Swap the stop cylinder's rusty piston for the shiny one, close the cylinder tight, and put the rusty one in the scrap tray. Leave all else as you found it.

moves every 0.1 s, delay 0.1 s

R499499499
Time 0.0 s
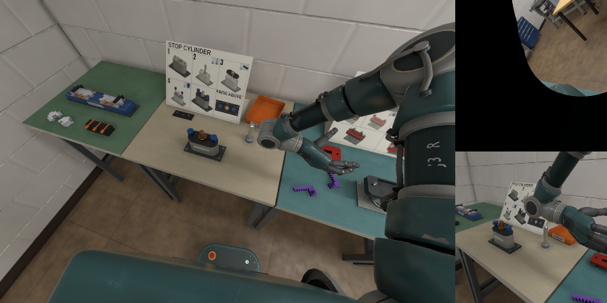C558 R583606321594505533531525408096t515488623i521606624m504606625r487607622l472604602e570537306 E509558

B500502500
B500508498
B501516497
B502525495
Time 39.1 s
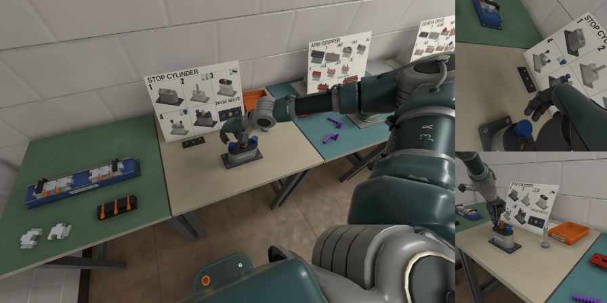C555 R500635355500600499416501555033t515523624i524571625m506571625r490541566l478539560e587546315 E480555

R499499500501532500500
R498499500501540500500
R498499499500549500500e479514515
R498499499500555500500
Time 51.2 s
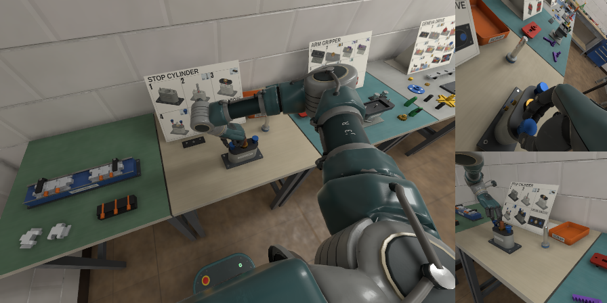C555 R501636355500600499587500549018t516530624i524562625m506564625r490540563l479539557e554558330 E480555

R501499500500443500500i499492498
R501499500500443500500t500518495r500500497l500500498e546489482
R501499500500443501500
R501499501500443501500i499493498r500501497l500500498
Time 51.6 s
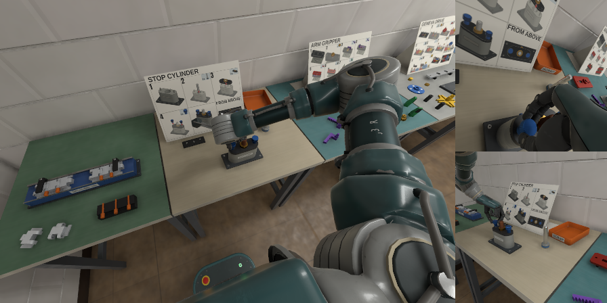C555 R501636355501600499535500594018t516529624i524562625m507564625r490540561l479540554e569553326 E480555

R501499501500444501500
R501499501501448500500
R501500501500452500500t499518494r500501498l500501499
R501500501500460501500
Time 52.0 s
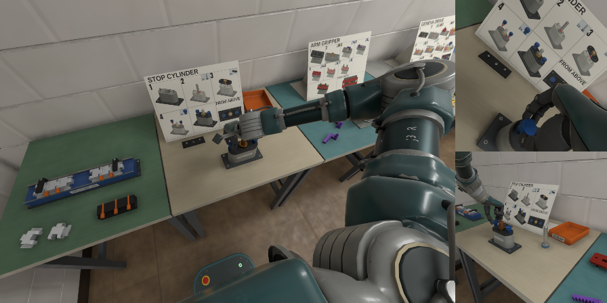C555 R500636355501600499450501587018t516529625i524562625m507564625r490541558l479540552e584549317 E480555

R501500502500471501500
R500500501500480501500t498517495r499502499l500501499
R500500501500484500500
R501500502500485500500
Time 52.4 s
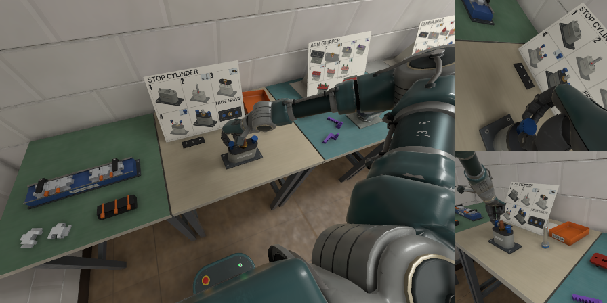C555 R500636355500600500417500556018t516530624i524562625m507564625r490542556l478541551e584542317 E480555

R501500502500485500500e491490504
R500500502500485500500
R500500502500481500500
R500500502500475500500e516543494
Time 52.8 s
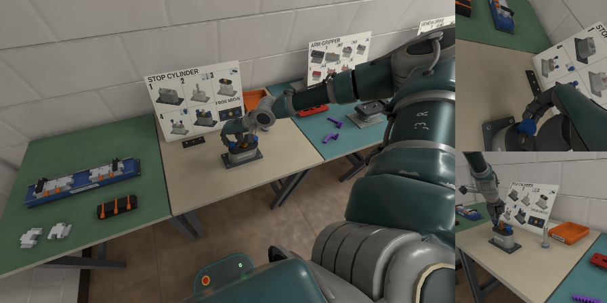C555 R501636355500600500408500540018t516529624i524562625m507564625r490543556l478542551e582538318 E480555

R500500502500471500500e512544496
R500500502499468501500
R500500502499461501500
R500500501499452501500t497517495
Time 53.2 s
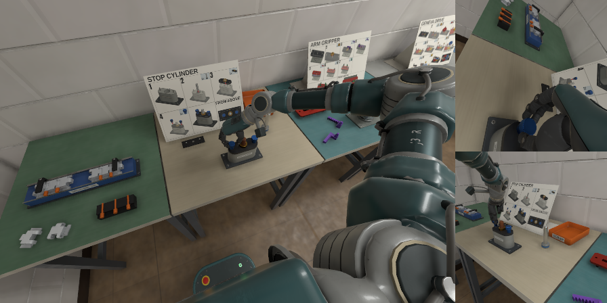C555 R500636355501600500400501505018t516530624i525562625m507564625r490543556l478542551e585553317 E480555

R499500501500446501500
R499500501500444501500
R498500500499443500500e452508522
R498500500499443500500
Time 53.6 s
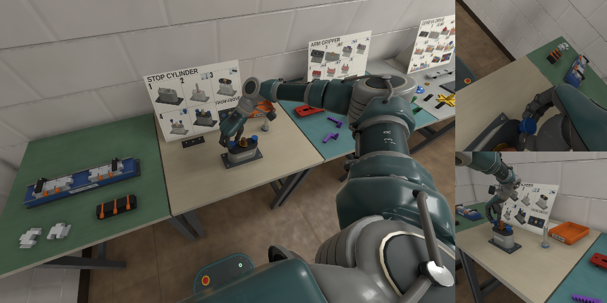C555 R501635356500600501425500434018t515531624i525563625m507565625r490543556l478542551e573559324 E480555

R498500500500443499500e449502518
R498500499500443500500e451496515
R498499498500443499500t500515495i498491497m499491497
R498499498500443499500e463493508
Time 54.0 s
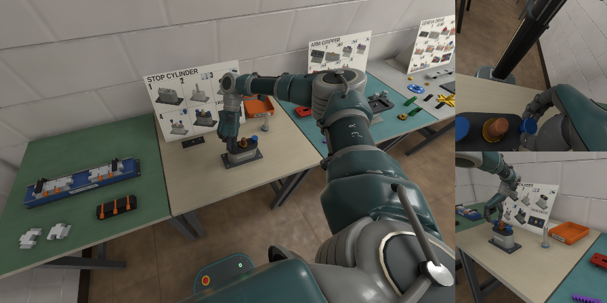C555 R501636356499600501495501400018t513531624i525563625m507566625r490543556l478542551e554560330 E480555

R498498498500443499500
R498498498499444500500e477490504
R498496498499460499500t502515495
R499494498500482499500
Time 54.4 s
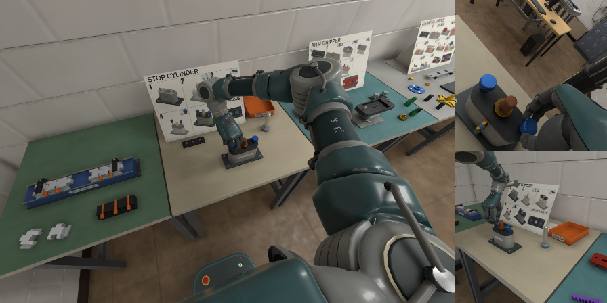C555 R501636355499600500567501426018t513531624i524562625m506565625r490543556l478542551e544556332 E480555

R499492498
R499491499
R499493499
Rt503516496
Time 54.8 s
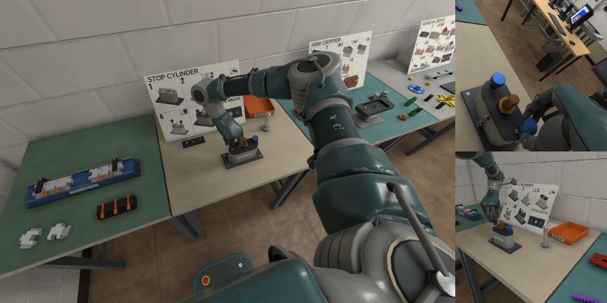C555 R501633355500600500578500438018t513531624i524562625m506565625r490543556l478542551e543554332 E480555

hold
hold
R497496496500510500500
R494494493500522500500
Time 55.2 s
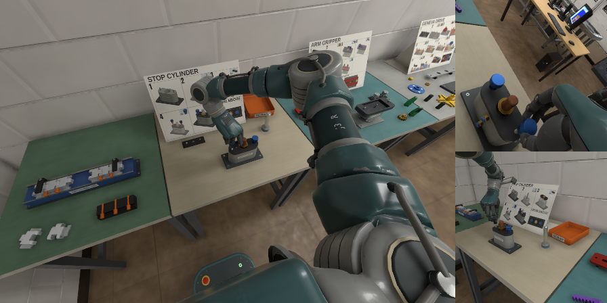C555 R501632355500600500578500438018t513531624i524562625m506565625r490543556l478542551e543553332 E480555

R489498488500537500500e506508499
R485506484500547500500t503516495e510509498
R483512483500553500500e518513496
R483515483500555500500e526514494
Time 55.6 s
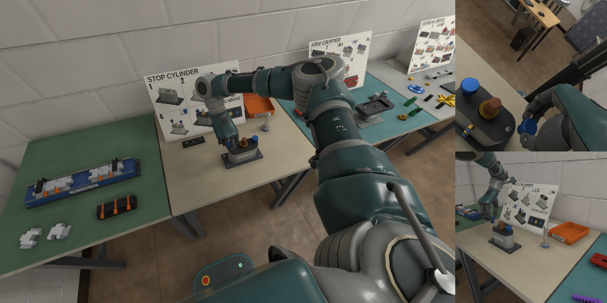C555 R497632352500600500543500410018t514531624i524562625m506565625r490543556l478542551e546556332 E480555

R485517484500556500500e531513493
R485517484500556500500e536510490
R486518485500556500500e538508488
R486519485501555500500e537506487
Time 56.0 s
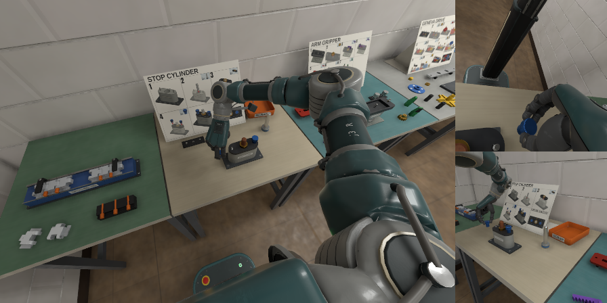C555 R491639346501600500468500405018t514531624i524562625m506565625r490543556l478542551e557560329 E480555

R487521486501555501500e537503485
R488521487501554501500e530500487
R491518490501545501500e520496491
R493514493501535501500e508492497
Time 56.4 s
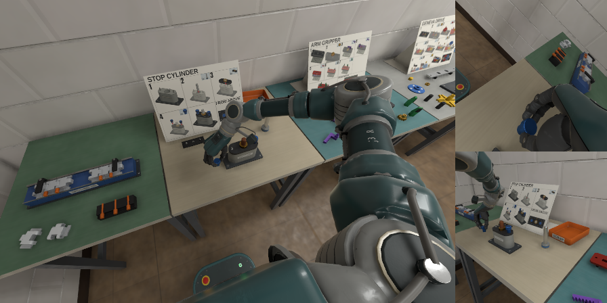C555 R486646341501600500416501446018t514531624i524562625m506565625r490543556l478542551e570561324 E480555

R494512495501529501500e499484502
R495511495501527500500e488478507
R496509495501521500500e481475510
R498507496500514500500t504516495e485485507
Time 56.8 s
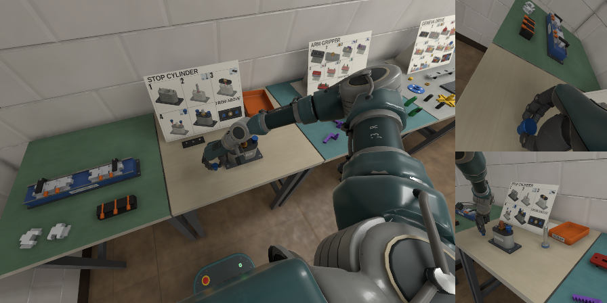C555 R484653339501600500400501497018t514531624i524562625m506565625r490543556l478542551e570555325 E480555

R499506496500511500500
R499506496500511500500
R499507497500509500500
R500510499501505500500
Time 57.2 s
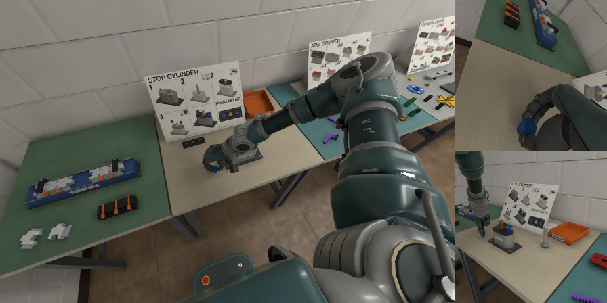C555 R483656338500600500401500515018t516530624i524562625m506564625r490543556l478542551e568554326 E480555

R499509500
Rt501516495
hold
R500501499500500500500
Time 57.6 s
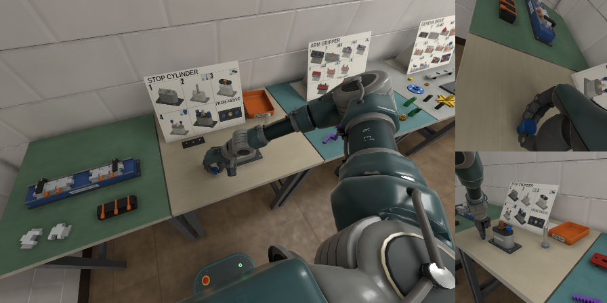C555 R483659338500600500402500519018t516530625i524562625m506564625r490543556l478542551e569560325 E480555

hold
hold
Rt500512497i498494499m500495498
Rt500503499i499498499m500498499e502503499
Rt500499500i500501500m500501500
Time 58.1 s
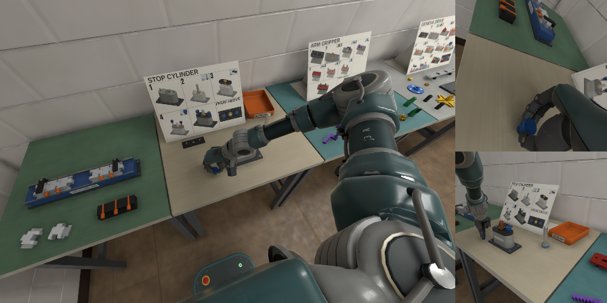C555 R483659338500600500402500519018t516530625i524562625m506564625r490543556l478542551e569560325 E480555

Rt500499500m500501500
R500500499t500499500i500502500m500502500
Rt500498500i500503500m500503500
Rt500493500i500507500m500507500r500499502l500499501
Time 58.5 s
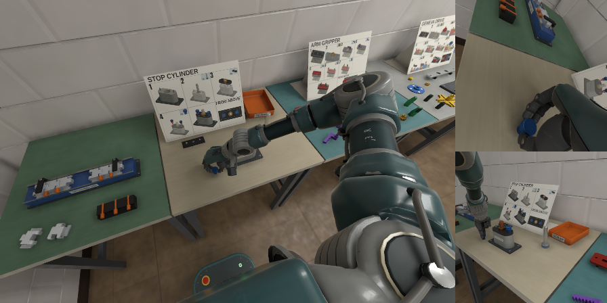C555 R483659338500600500402500519022t516528625i524564625m506566625r490543556l478542551e570560325 E480555

Rt499492500i500509500m500508501r500498504l500499504
Rm500505500r501497505l500499503
Rr500499506l501499505
hold
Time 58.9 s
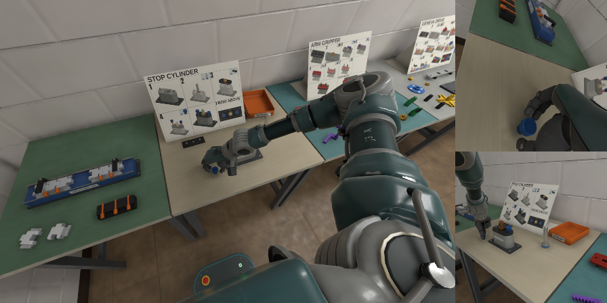C555 R483659338500600500402500519037t516521625i524573625m506573625r490541559l478541554e570560325 E480555

Rr500500504l500500503
R499497498l500500502
R499490498500501500500t500501499r500500502l500500502e506500497
R499482498500504500500
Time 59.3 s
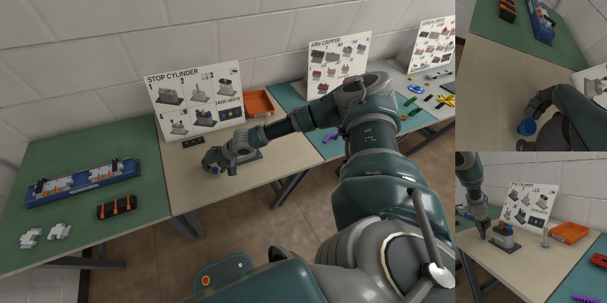C555 R483659338500600500402500519039t515520625i524574625m506573625r490540565l478540557e570560325 E480555

R501477498500514500500r500500501
R502476499500526500500l501499501
R505474502500536500500
R509470506501545500500e515513488
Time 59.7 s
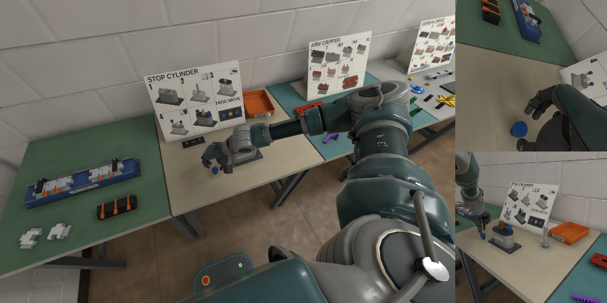C555 R484651338500600499407500537038t515521624i524574625m506573625r490540566l478540559e578563320 E480555

R513467509501552500500
R517468511501555500500
R521472513500555499500
R525476514500554499500e486502508
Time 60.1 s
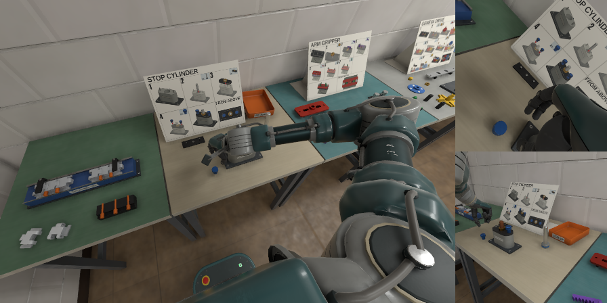C555 R489638342499600500451500587038t515521624i524574625m506573625r490540566l479539560e582568317 E480555

R527480515500554499500e483498511
R528482516500555499500e482496512
R529485517499555499500e481498511
R530487517499554499500e482500509
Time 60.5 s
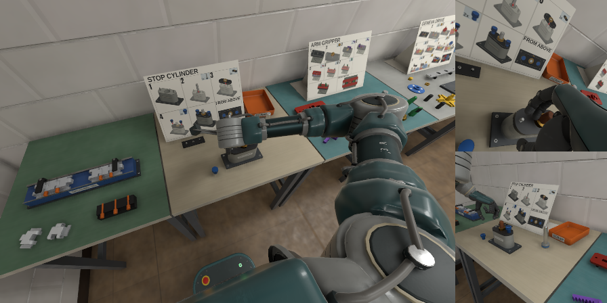C555 R500629349499600501524500597038t515521624i524574625m506573625r490540566l479539560e576568320 E480555

R531491517499554498500e485495509
R531493518499554499500e484482511
R531496519499554499500e484470512
R531499518499553499500e484466511
